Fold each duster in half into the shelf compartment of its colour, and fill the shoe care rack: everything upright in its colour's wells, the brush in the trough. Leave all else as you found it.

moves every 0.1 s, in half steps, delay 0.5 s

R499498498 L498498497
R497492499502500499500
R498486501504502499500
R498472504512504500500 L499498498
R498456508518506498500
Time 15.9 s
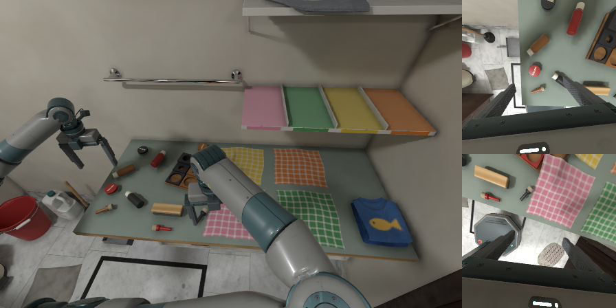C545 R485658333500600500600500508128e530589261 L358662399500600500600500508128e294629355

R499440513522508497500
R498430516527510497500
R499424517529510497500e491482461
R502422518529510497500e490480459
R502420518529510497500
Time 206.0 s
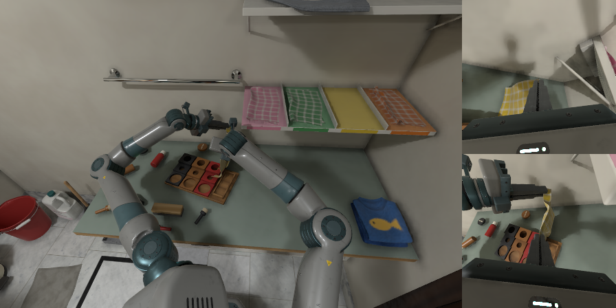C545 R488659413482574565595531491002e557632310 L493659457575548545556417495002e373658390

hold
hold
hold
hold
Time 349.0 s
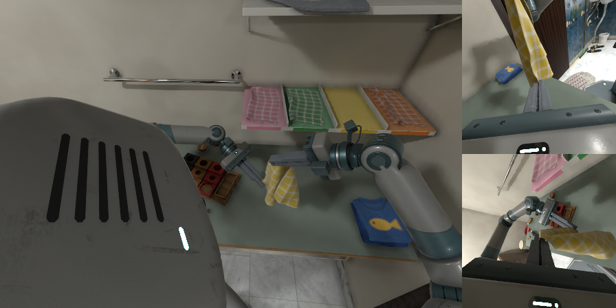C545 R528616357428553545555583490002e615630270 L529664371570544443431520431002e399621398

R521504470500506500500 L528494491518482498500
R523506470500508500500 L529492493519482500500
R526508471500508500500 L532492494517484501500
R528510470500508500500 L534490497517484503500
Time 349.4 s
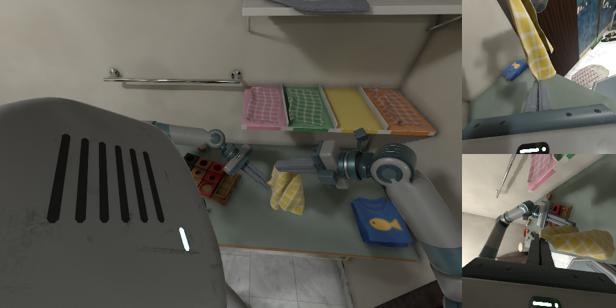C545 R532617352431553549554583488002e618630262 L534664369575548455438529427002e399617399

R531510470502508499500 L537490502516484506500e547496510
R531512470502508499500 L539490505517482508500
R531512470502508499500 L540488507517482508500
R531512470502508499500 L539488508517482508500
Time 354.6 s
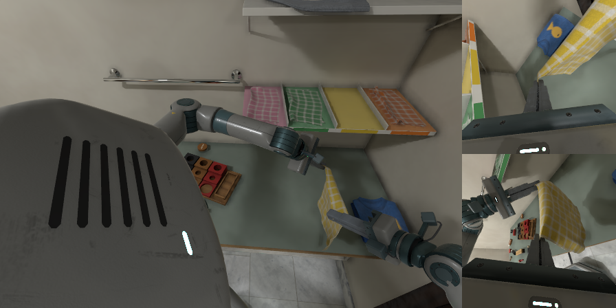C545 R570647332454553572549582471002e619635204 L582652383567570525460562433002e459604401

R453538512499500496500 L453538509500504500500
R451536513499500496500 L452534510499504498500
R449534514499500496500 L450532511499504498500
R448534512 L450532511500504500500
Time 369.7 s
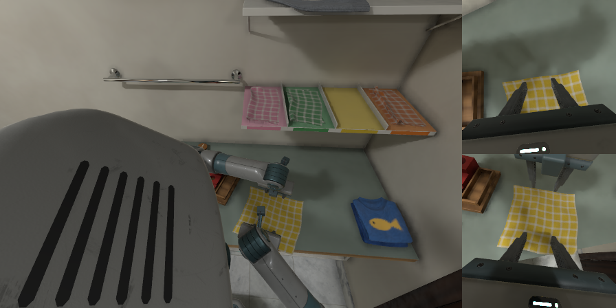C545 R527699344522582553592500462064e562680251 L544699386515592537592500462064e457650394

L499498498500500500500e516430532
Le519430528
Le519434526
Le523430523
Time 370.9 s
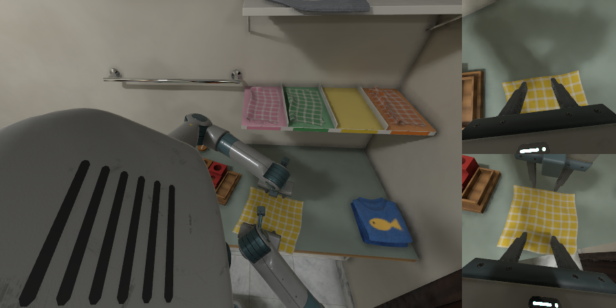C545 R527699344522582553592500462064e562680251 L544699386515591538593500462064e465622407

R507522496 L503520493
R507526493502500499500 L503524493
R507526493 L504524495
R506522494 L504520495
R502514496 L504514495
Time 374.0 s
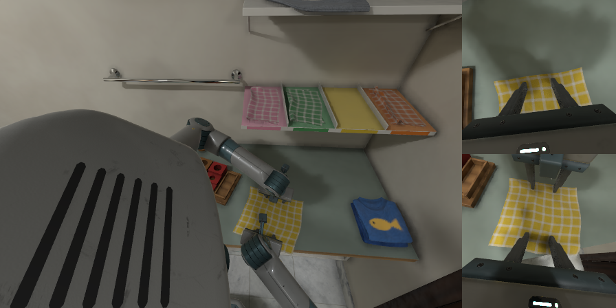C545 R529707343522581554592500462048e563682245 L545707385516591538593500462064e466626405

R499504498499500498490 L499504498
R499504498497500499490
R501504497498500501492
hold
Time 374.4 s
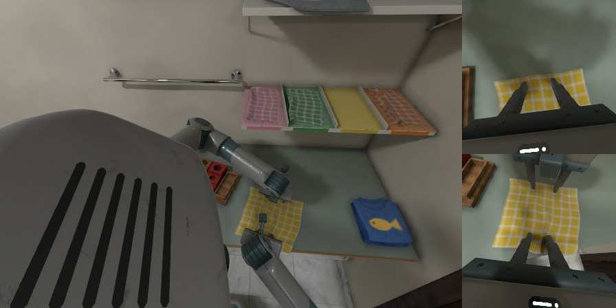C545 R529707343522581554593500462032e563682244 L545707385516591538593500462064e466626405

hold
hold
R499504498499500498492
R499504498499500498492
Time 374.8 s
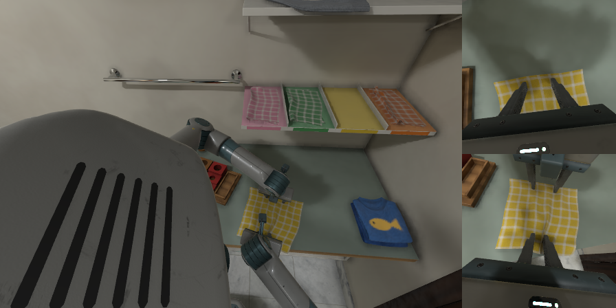C545 R529707343522581554593500462021e563682245 L545707385516591538593500462064e466626405

hold
hold
hold
hold
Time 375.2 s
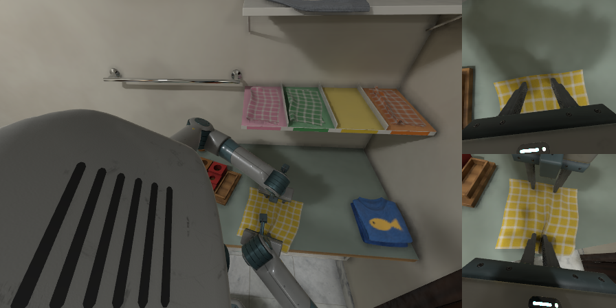C545 R529707343522581554593500462007e563682244 L545707385516591538593500462064e466626405

hold
hold
R497504499499500503500
hold
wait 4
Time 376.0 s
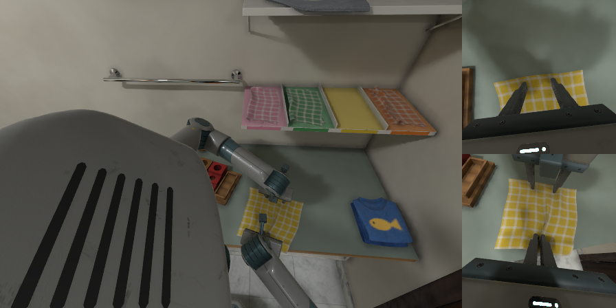C545 R529707343523581554593499462007e563682245 L545707385516591538593500462064e466626405

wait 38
L499504498500500500496
hold
hold
hold
L499504498500500500495
hold
L499504498500500500495
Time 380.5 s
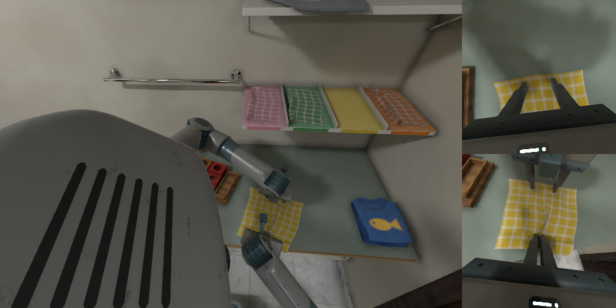C545 R529707343522581554592500462007e563682245 L545707385516591538593500462061e466626405

hold
L499504498500500500494
hold
L499504498498500501490
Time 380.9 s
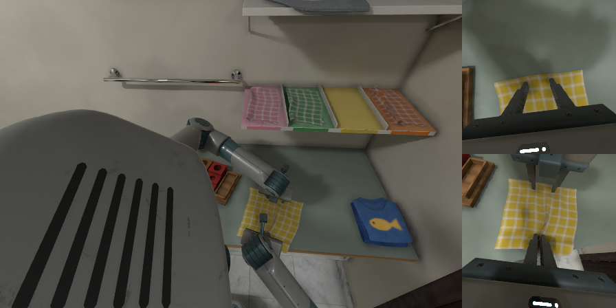C545 R529707343522581554592500462007e563682245 L545707385516591538593500462057e466626405

L499504498498500501490
L499504498500500500492
hold
L499504498500500500490
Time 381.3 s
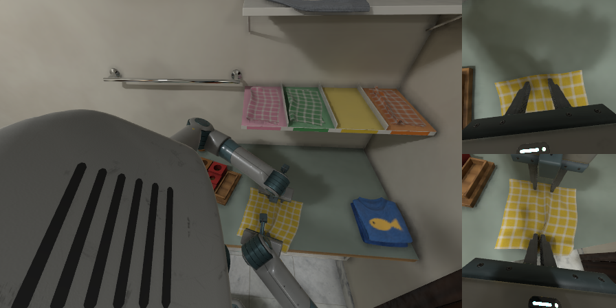C545 R529707343522581554592500462007e563682245 L545707385516591538593500462048e466626405

L499504498500500500490
L499504498500500500493
hold
hold
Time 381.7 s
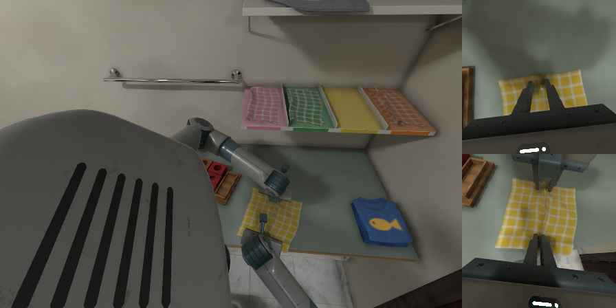C545 R529707343522581554592500462007e563682245 L545707385516591538593500462031e466626405

hold
L499504498498500501492
hold
hold
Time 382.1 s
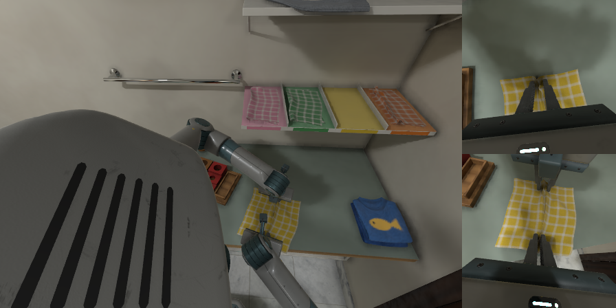C545 R529707343522581554592500462007e563682245 L545707385516591538593500462016e466626405

hold
hold
hold
hold
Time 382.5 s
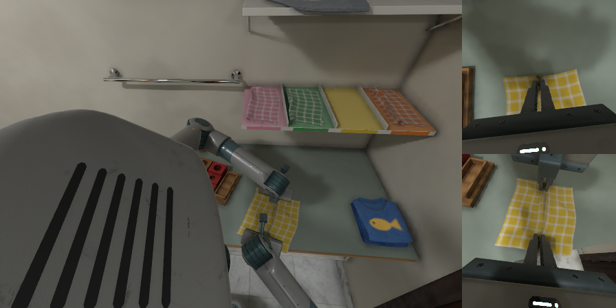C545 R529707343522581554592500462007e563682245 L545707385516591538593500462008e466626405

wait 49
R497502499 L499502498
R497498499 L499498498
hold
hold
R499498498500500500495 L499498498502500499495
R499498498
hold
hold
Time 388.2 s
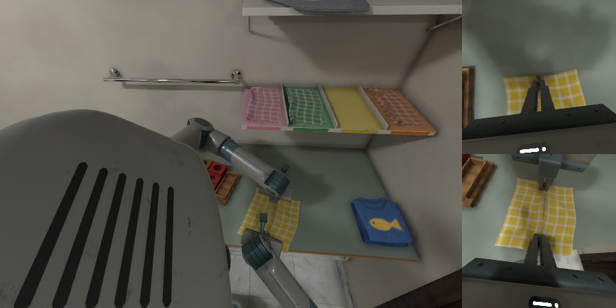C545 R529707343522582553593500462005e563682245 L545707385515591537593500462008e466626405

hold
hold
hold
hold
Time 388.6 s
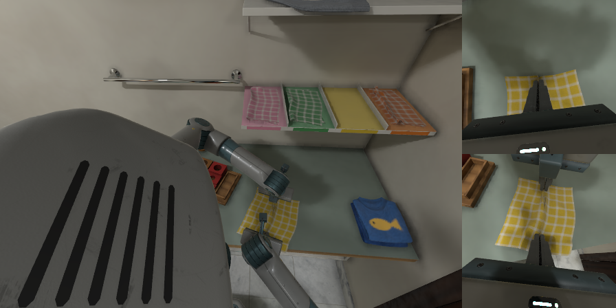C545 R529707343522582553593500462002e563682245 L545707385516591538593500462003e466626405

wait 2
R501490497 L502490499
R501480497500498500500 L503480501498500497500
R503464498 L503464501497498495500
R503450498500496500500 L503448501496498491500
R506438498500494500500 L504434502495496489500
R510430501 L506426501494496487500e478468514
R516424502500494500500 L511422502495494484500e479462516
R520422501500494500500 L514424503493494483500
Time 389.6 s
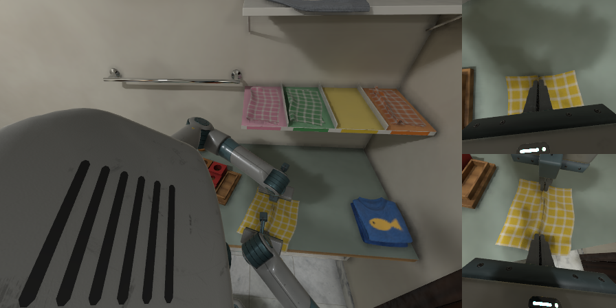C545 R529704343522582554593500463002e564681246 L546705386517591537593498462003e465625406

R526422502499492498500e535464535 L517424503494492480500
R528424503500492500500e538462532 L518426502494492480500
R532426501500492500500 L520426501493492478500
R535428499500492500500 L523430502493492478500
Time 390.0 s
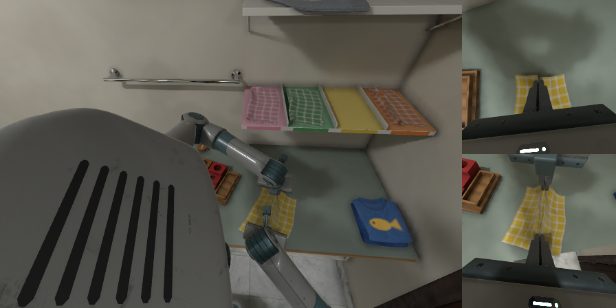C545 R531693344520582554594500466002e566678250 L547693386523591534593490465003e461620408

R538432496499492498500e545456518 L526432502493492478500
R540434495499492498500e569436517 L530436502494492480500
R544436495501492497500e589414511 L535438499494492480500
R551438493499492496500e601400505 L541440497497492481500
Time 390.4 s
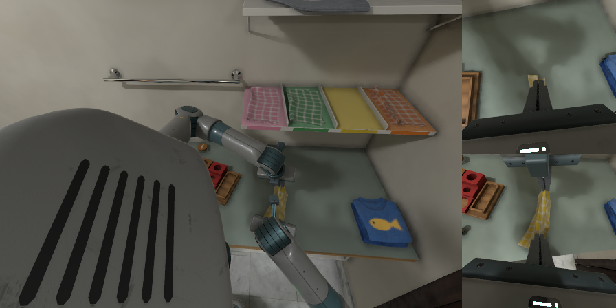C545 R536680344517582555595500470002e572672256 L550680387532589532593478470003e457615410

R555442493499494496500e604390494 L546444494498494482500
R558446490498494497500e601384486 L549446491498494482500
R558446490499492496500e597380477 L551446490498494482500
R560448489499492496500e582396468 L552446492497492481500
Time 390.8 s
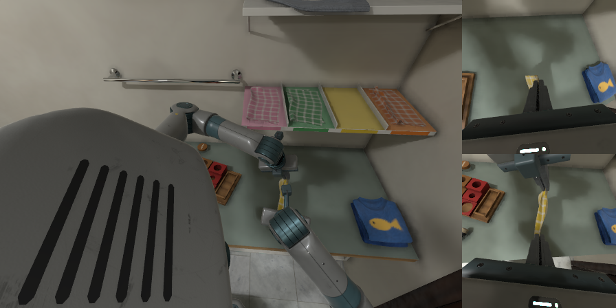C545 R542669344515582556597499475002e582662259 L555669388541586530590465475003e455612411

R562448488499492496500 L551448493497492481500
R564448489498492494500 L551448493497492481500
R566450490498492494500 L549448491498494482500
R564452492498494494500 L548448490498494482500
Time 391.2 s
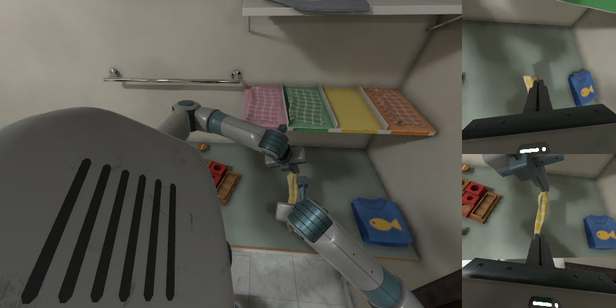C545 R552659343516581556598496478002e600643258 L563660387549582531587456480003e459610411

R563452490498494494500 L552448488498494482500
R563448490499494496500 L553446489497492481500e538490492
R563446490499492496500 L554446491498492482500
R561448491501492494500 L549448491498494482500
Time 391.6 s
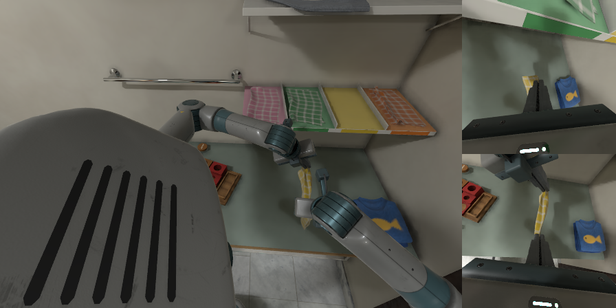C545 R563651342516581556598493483002e609630252 L572652386556577532583446485003e463610410

R557452491500494493500 L546452494498494482500
R549458491500494493500 L542458494497494485500
R539468494 L533466495498496487500
R528476496 L523476495499498491500
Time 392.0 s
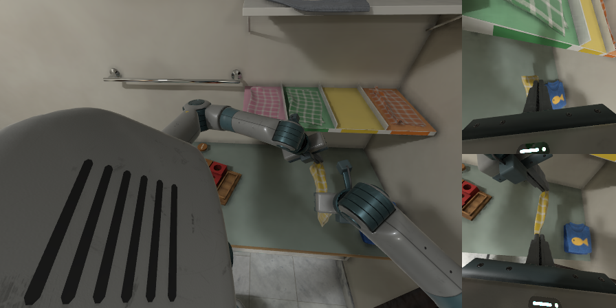C545 R574642341516581556599490487002e614623246 L581643385562571533577437489003e469608409

R517486496 L512486497
hold
hold
L499496498
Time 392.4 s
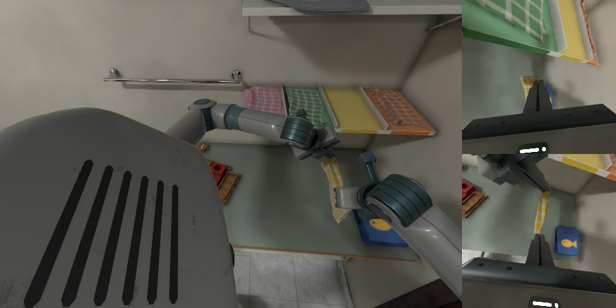C545 R583635339516581556599486491002e618617241 L589636384567566534572431492003e474608407

hold
hold
hold
hold
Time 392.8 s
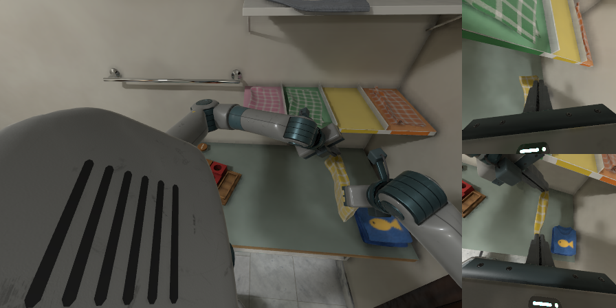C545 R586634339517581556599486491002e618616239 L590634384568565534570429493003e475608407

hold
L496498498
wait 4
R502490499499498498500 L503488501499498498500
R506480498 L507478500499498496500
R513464498498500494500 L514464500
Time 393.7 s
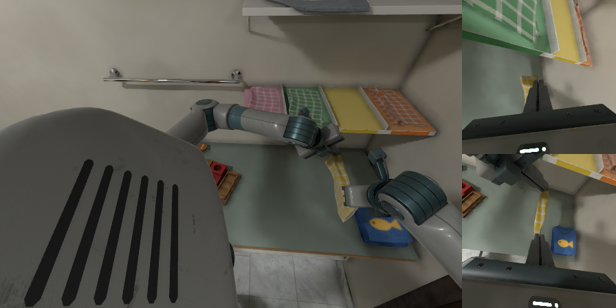C545 R586634339517581556599486491002e618616239 L590634384568565534570429493003e475608407

R521452498500500493500 L521452498500500493500
R526436500501500490500 L526436500500500488500e519472497
R531428499500500488500 L529428500498500487500
R533420500498500487500 L533422502498500487500
R533418500497500488500 L533422502498500487500
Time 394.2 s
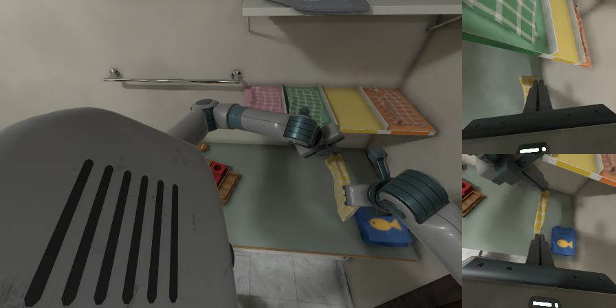C545 R587632339517581556599485492002e619614240 L591632384569564534570428494003e476607407

R534418501500500488500 L534424501500500486500
R534422501500500488500 L535424499500498486500
R534424504500500488500 L536422500500498486500e528476491
R535426506498502487500e502426499 L536422507500498486500e522472493
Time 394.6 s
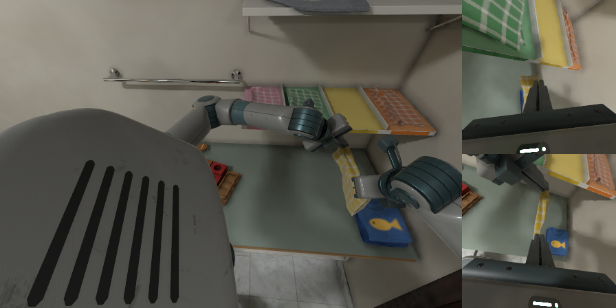C545 R591622340522580556598480492002e620606241 L596622384572560534565424494003e479602407

R535428510498502487500e504420492 L537422512498500487500e522470493
R538430514500500486500e499424498 L537426516500500488500e522472493
R539434520500500488500e496446505 L538430521500500488500
R538436525500500488500 L538434525500500488500
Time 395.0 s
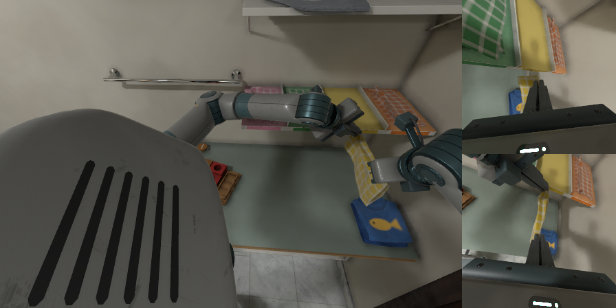C545 R598608340527579555596473492002e621596243 L602609385577555534559420495003e483598406

R538442535500500488500 L536440533500500488500
R535450542501500487500 L532448541501500490500
R531462551501500487500 L528462553500500493500
R528474561500500488500 L525474563
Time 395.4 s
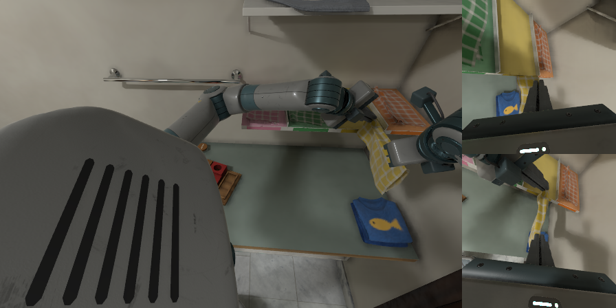C545 R604596342533577554594466492002e621583242 L609597387580549534554416496003e487593404

R524484566501500490500 L523484571499500496500e497496502
R523490571501500490500 L521490575499500496500
R520494573501500490500 L520492578501500494500
R520496573501500490500 L517494577
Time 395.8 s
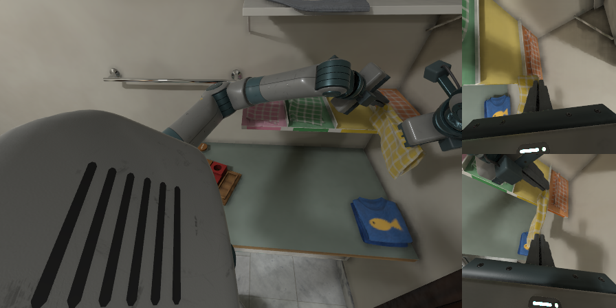C545 R611587349538575554591460492002e619576247 L615587394583545534549413496003e489590403

R516496576501500490500 L517496577
R516494576502500492500 L517498577499500496500
R516496578 L516500576
R516498578 L516500576e511496495
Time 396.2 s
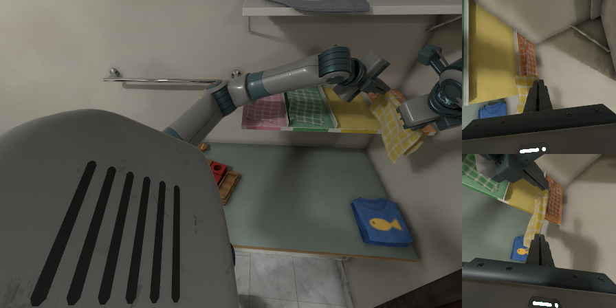C545 R616585360542573553589455493002e615574256 L620585406584543533547412496003e488590404

R516500578 L515502577
R516500578 L513502578
R515502577 L510502577
R515502577 L512500576
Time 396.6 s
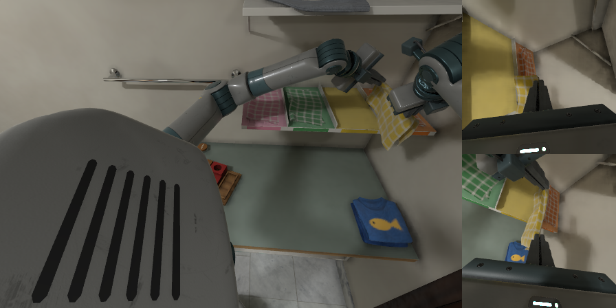C545 R619584374545572553587451493002e609572266 L623585420585542533545411496003e488590404

R512504576 L512502576
R511504574 L513504575
R508502571 L512504569
R508500564 L509502561
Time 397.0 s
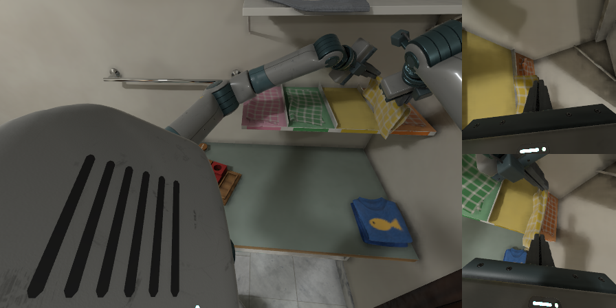C545 R622585388545572553587450493002e602571277 L626585434585541533545411496003e490589403

R506500549 L505500547
R505500533 L505496533
R504498517
L502496503
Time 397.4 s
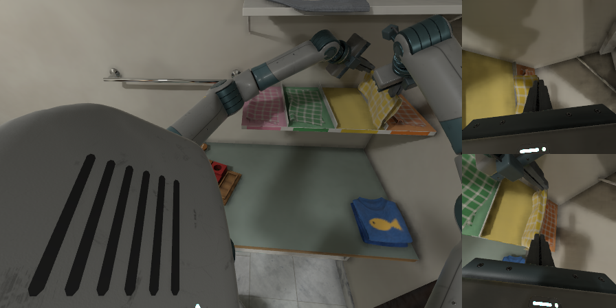C545 R624586402545572553586450493002e592569288 L628586447585541532545411496003e495587400

hold
hold
hold
hold
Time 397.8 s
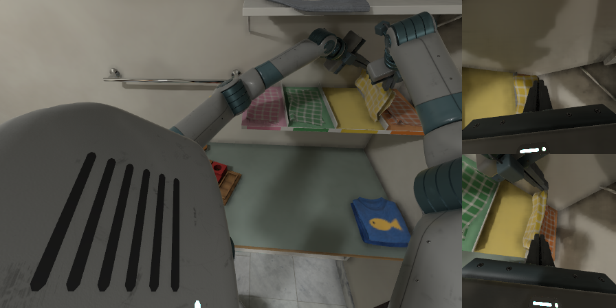C545 R625586411546571553586450493002e584567295 L629587456585541533545411496003e499585398

hold
R497498492 L497496492
hold
R499498491
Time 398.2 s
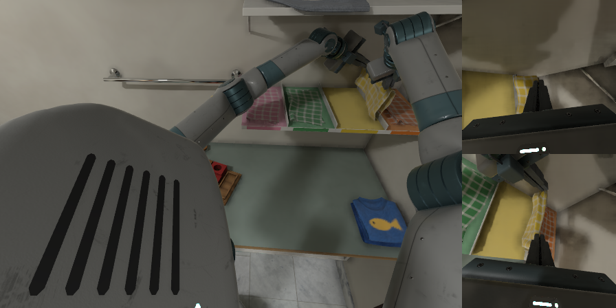C545 R626586412546571554586450493002e583567295 L630587457585541533545411496003e500585397

hold
R498498494
hold
hold
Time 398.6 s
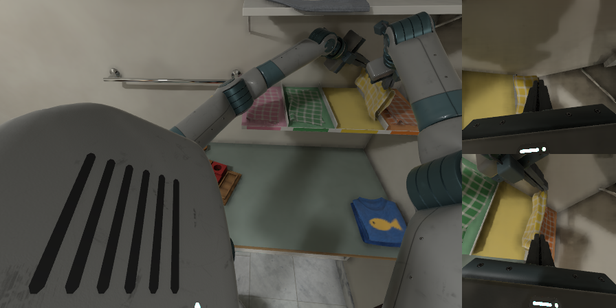C545 R625586411546571554586450492002e584567295 L630587457585541533545411496003e500585397

hold
R498502494 L497500492501500502500
R497508495 L497506492
R498516494 L496512491501500504500
R497522495 L493518490502500506500
R492526496 L489522491503500508500
R486530497 L484526494502500511500
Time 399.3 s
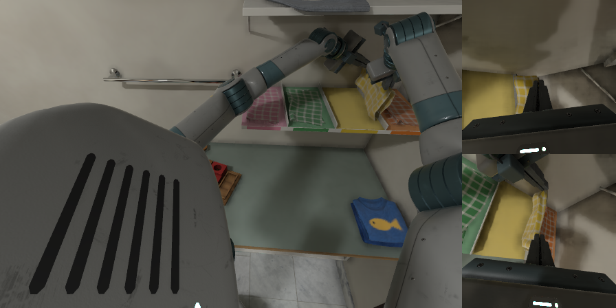C545 R625586411546571554586450492002e584567295 L630587457585541533545411496003e499585398

R480530499 L480526494500500512500
R477528498 L477526494500500512500
R474526498 L474526493500500512500e492496505
R473528496e499516503 L472524497502500513500e491498508
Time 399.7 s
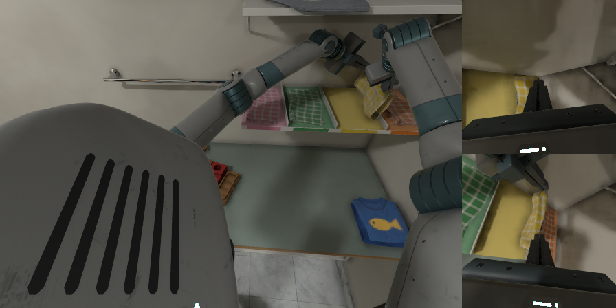C545 R625589411546571554586450492002e586570294 L629589456584543533547412496003e499586398

R472526497e499512506 L472524497502500513500
R472526497 L472524497502500513500
R472526497498500501500 L473526499500500512500
R473528499 L473526499500500512500
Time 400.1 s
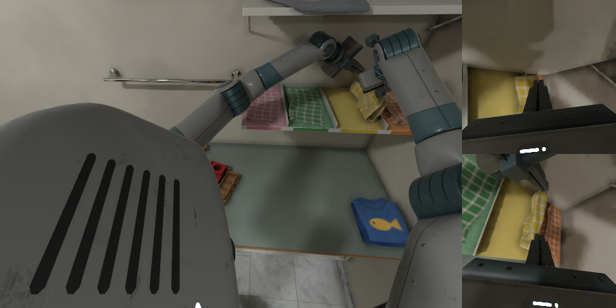C545 R622595412546571554586450492002e587574294 L626594456581548534553415495003e496587399

R473528499 L474526500500500512500
R472528497 L474526498502500513500
R472526497 L473526499502500513500
R472524497 L472526497502500513500
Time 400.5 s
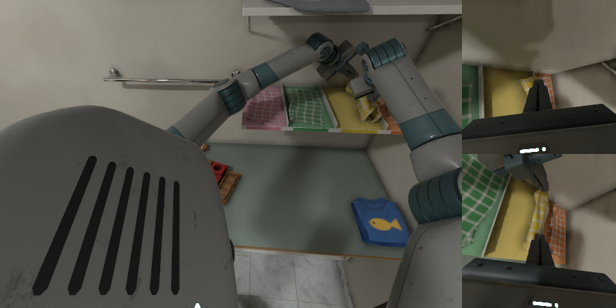C545 R617600412546571554586450492002e588576293 L621599456577554534559419494003e493587401

R470526498 L468526499502500513500
R470526498 L468526499502500513500
R470524498 L470524498502500513500
R472520497 L470522498500500514500
